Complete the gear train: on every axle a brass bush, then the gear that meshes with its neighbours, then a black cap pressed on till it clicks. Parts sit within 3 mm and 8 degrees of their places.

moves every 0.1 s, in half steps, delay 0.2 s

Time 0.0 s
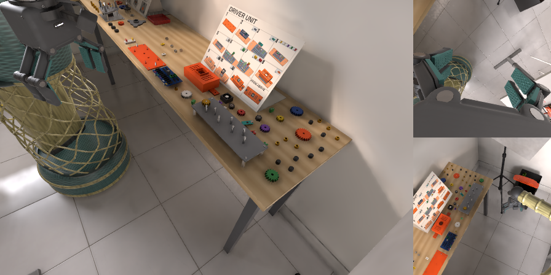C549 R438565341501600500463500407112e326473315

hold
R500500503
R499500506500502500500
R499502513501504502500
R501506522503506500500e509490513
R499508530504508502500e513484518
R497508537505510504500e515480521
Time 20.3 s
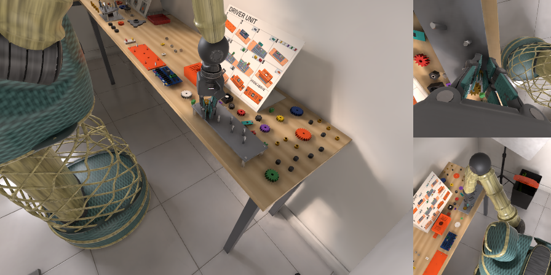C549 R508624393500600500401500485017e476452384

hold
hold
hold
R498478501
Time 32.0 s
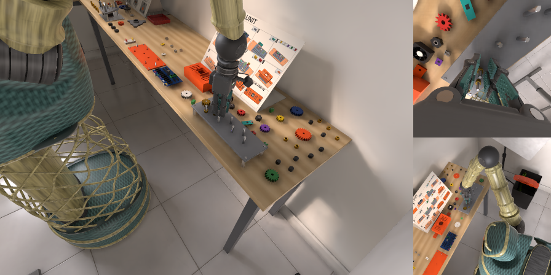C549 R520619393500600500455500411019e481452368

R533486488500520500500
R538498487500522500500
R542502487500526500503
R556504482500534500500
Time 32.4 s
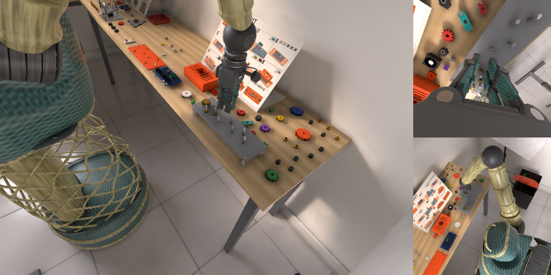C549 R525614391500600500444500417019e477449365

R574508476500546500503
R591514472499556498500e541532510
R598516469499560498500e547536513
R601516466499562498500
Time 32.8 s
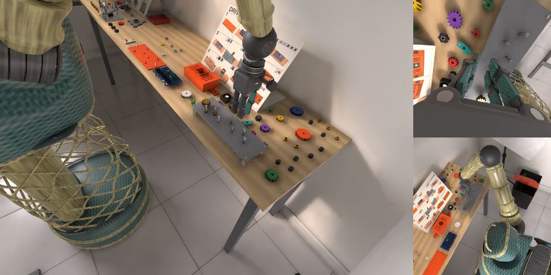C549 R539615386499600500422499437023e482453366

R603516468499562498500
R601520469500562497500
R598526469500562497504
R591536469499560498500
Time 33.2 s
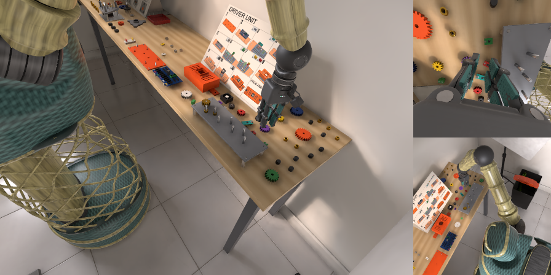C549 R565620378499600500401499485023e495464371

R580544474499556498500
R549546486500540497500
R520542493500522497500e528536504
R503526498499510498500e514520499
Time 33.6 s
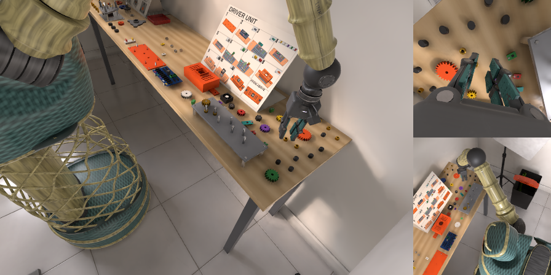C549 R581627373499600500402499522027e504475375

R498512501e507510500
R498504501e502502499
hold
hold
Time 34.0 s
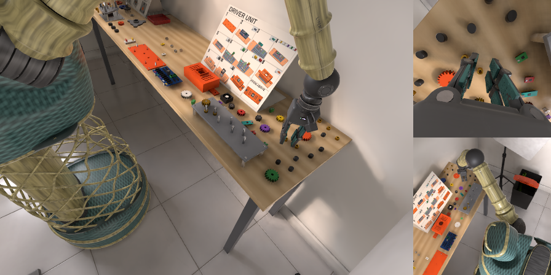C549 R582633373499600500404499529027e508480376

hold
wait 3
R498506501
R498514501
R498516501
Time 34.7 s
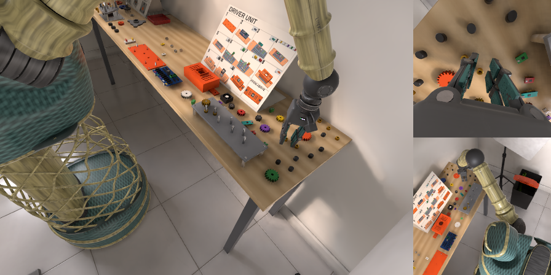C549 R582633373500600500404500529027e509480376

R498512501
hold
hold
R500498500502500499473
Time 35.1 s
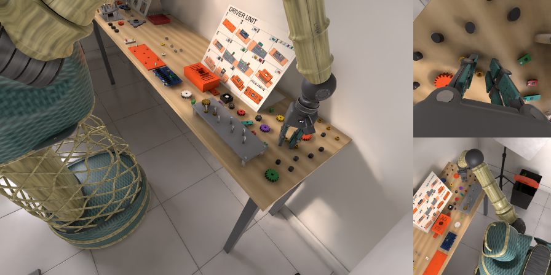C549 R582636373500600500404500529027e510482376

R500500500
hold
hold
hold
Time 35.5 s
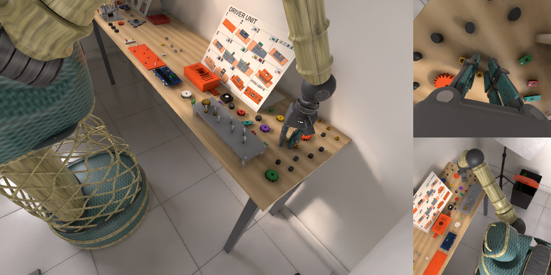C549 R582636373500600500404500529014e510482375

hold
R497480502500498500500
R490460503500496500500
R462444505500494500500
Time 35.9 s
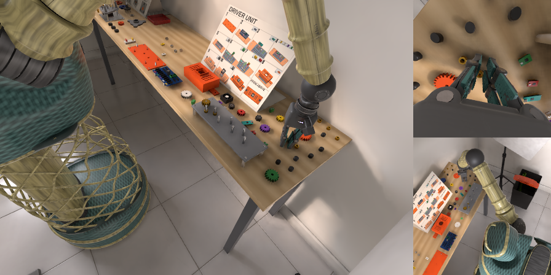C549 R582636373500600500404500529014e510482375

R434438508500492500500
R415442509498490501500
R408450510498488501500
R404458510498488501500
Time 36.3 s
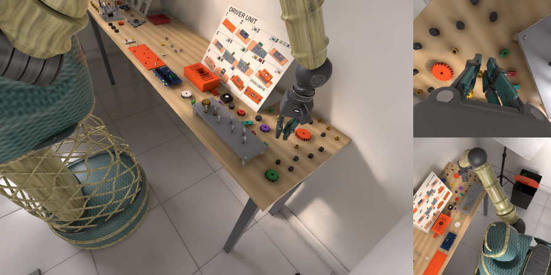C549 R572624374501600501403501523014e502472375

R401462510500490503500
R399462511500490503500
R402464511501490502500
R401464513501488502500e429450490
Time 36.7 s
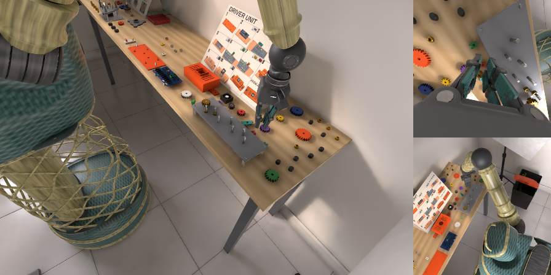C549 R551615376501600500401501515014e487458376

R399466511500488503500e428454493
R402472511498490501500e432458498
R409482511498492501500e442466498
R440500506500494503500e473486500
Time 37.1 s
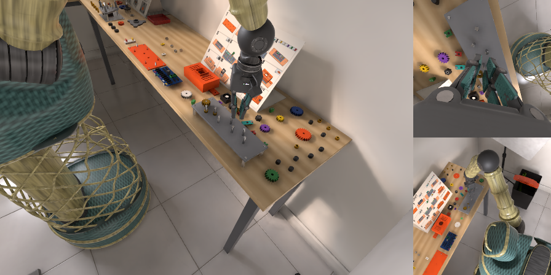C549 R530608378501600500400501507014e471447374

R471518504501496502500
R492522503501498502500
R498514501
hold
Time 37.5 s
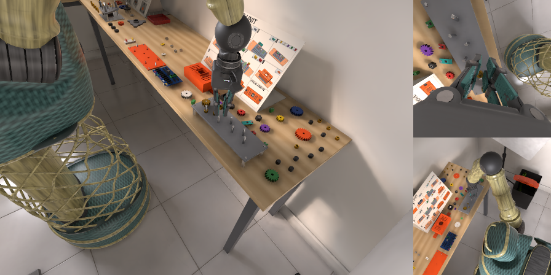C549 R518609380500600500400500502014e464443374

hold
hold
hold
hold
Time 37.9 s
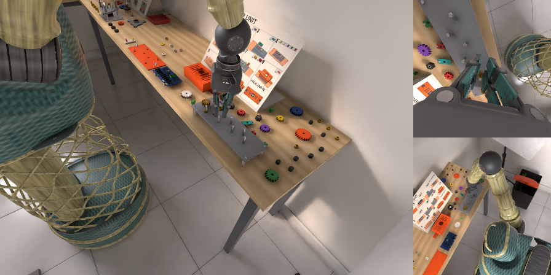C549 R518610380500600500400500502014e466444374

hold
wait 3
R500514500
R500528500
R503530500
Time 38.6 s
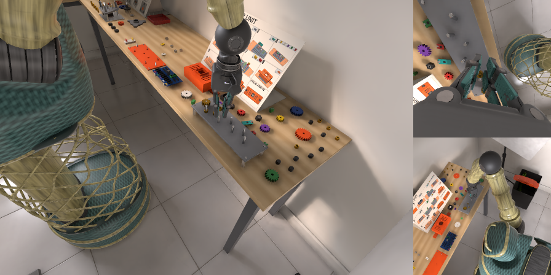C549 R519610380500600500400500502014e466444374

R500524500
hold
R498502501
hold
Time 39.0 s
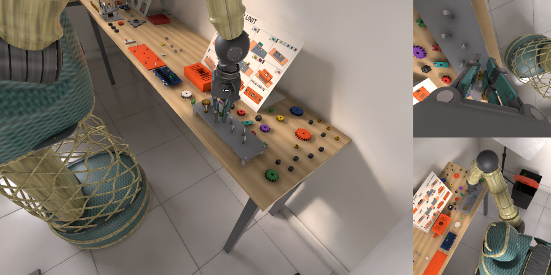C549 R519616380500600500400500502014e472447375

R500500500
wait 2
R500504500
R500510500
R500520500
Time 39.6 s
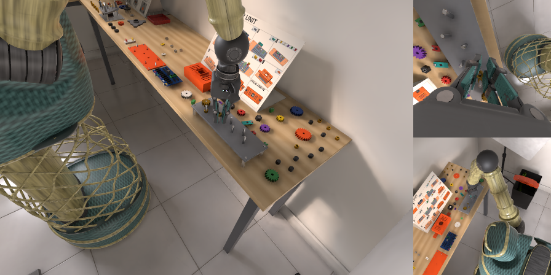C549 R519616380500600500400500502014e473448375

R498526501
R498528501
R498526501
R500522500
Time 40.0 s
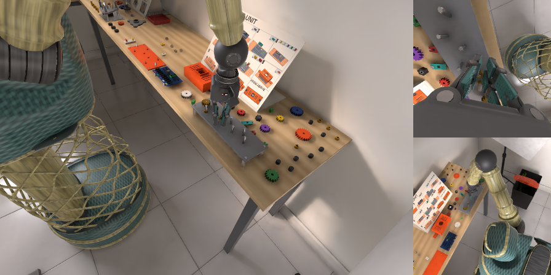C549 R519620380500600500400500502014e476450376

R500514500
hold
hold
R498502501500500500510
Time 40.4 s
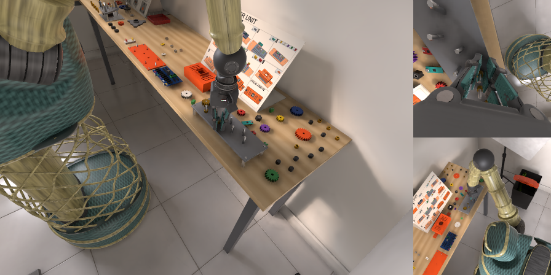C549 R519625380500600500400500502014e480453376

R498502501500500500509
hold
R500500500
hold
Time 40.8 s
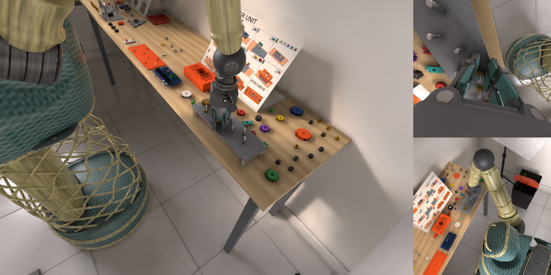C549 R519625380500600500400500502023e481453376

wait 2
R500480500
R500460500
R509440499500496500500
R526434496500488500500e451468484
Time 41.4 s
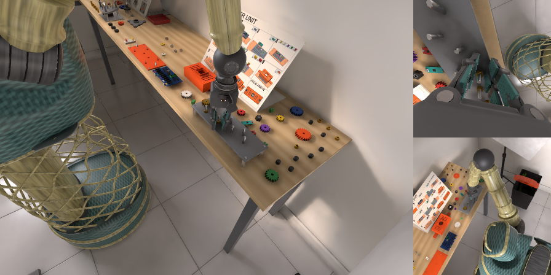C549 R519624379500600500400500502023e479452376

R559454489500480500500e486488473
R587482484498476501503e527512468
R600504482498474501500
R602512481500472500500
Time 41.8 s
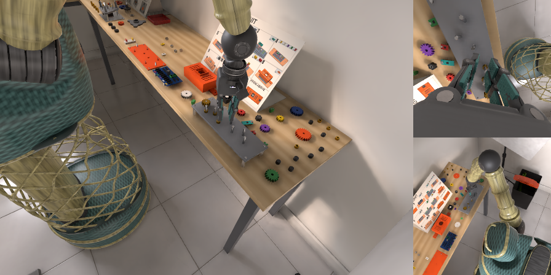C549 R525611378500600501400500494023e471447372

R598514481499472498500
R596516482499472498500
R599518483500472497500
R599518483502472499503
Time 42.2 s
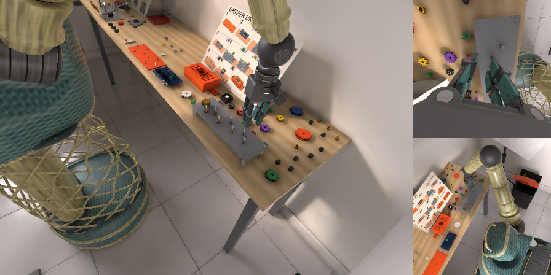C549 R547613374499600500403499474026e483454365

R598518481500474500500
R598520481499474498504e556554465
R596524482500472497500
R593528482500472497500
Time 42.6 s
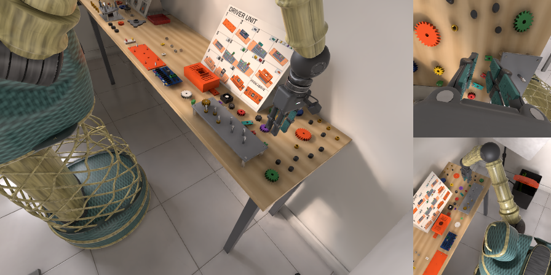C549 R568617370499600500411499455029e496465358

R583540485500474497500
R569548490500476497500
R541544495500484497500
R513534498499492498500
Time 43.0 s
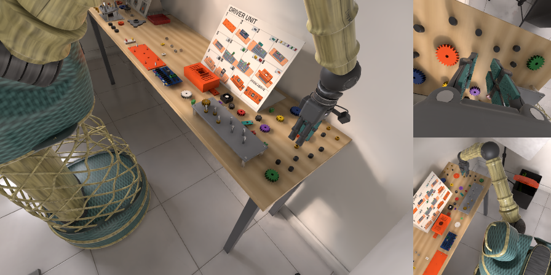C549 R590626366499600500424499436030e511482349

R498522501
R497512502
R498504501502500499500
hold
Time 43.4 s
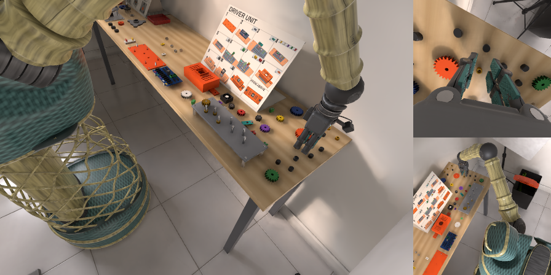C549 R594632366500600499427499431030e514486350

hold
hold
hold
hold
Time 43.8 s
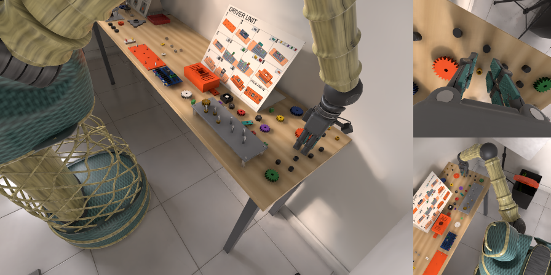C549 R594633366500600500427500431030e514487349

hold
R500506503
R500514503
R498516501
R498512501
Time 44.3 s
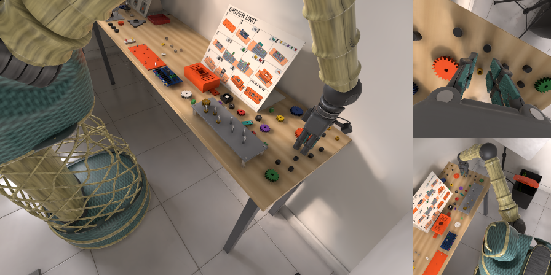C549 R594634366500600500427500431030e515488350

hold
hold
R498498501500500500470
hold
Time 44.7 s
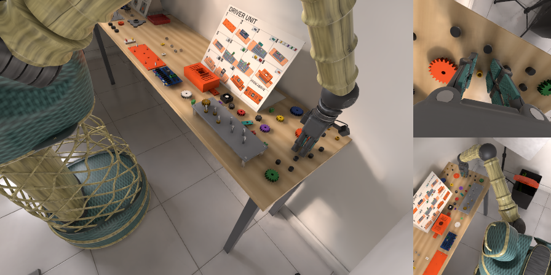C549 R594636366500600500427500431030e516489350

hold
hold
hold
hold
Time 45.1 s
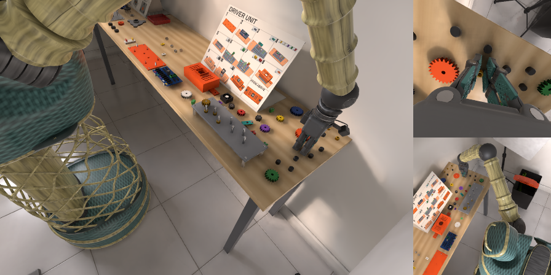C549 R594636366500600500427500431014e516489350

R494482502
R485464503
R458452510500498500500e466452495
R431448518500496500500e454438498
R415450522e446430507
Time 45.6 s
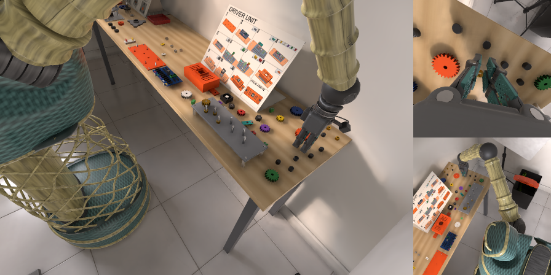C549 R592631367500600500428500431014e513486350

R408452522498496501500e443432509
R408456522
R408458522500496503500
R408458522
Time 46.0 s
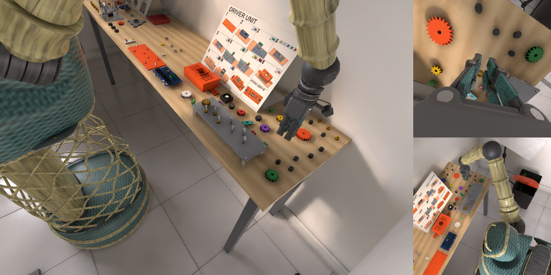C549 R573621371501600500430501429014e502471350

R408458522500496503500
R406460524
R406462524498496501500e436450507
R410468523e439456505
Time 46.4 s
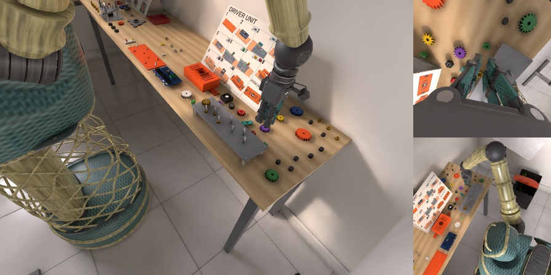C549 R553612376501600500432500427014e489458353

R418478520501496502500e449466508
R446500514e475484510
R473518507e501502509
R492520503e514508505
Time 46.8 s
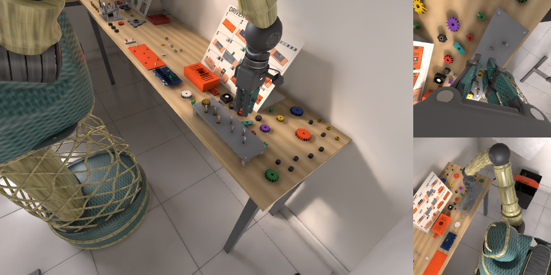C549 R535606380501600500434501425014e475448356

R500512500e511506502
R500504500e506504501
Re501502502
R498500501
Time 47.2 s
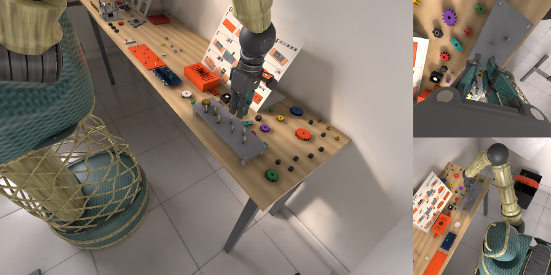C549 R533610380500600500434500425014e476449357

hold
hold
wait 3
R500512503
R500526503
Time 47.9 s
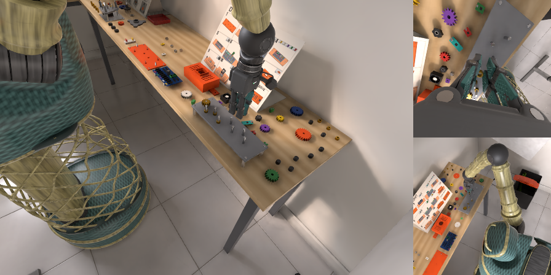C549 R533610380500600500434500425014e476449357

R501528502
R501520502
R498510501
hold
